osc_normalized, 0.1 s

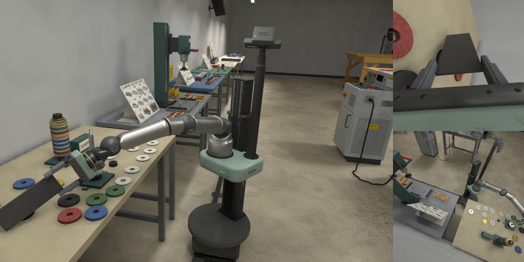R 963 65 110, 92 -4 -40, 39 -7 92, 76. Base. Camera 1186 977 601, -66 -68 -33, -73 69 3

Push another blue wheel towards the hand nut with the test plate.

[-0.002, 0.000, 0.049, -0.026, -0.008, 0.011, -0.19, 0.000, 0.000, 0.000]
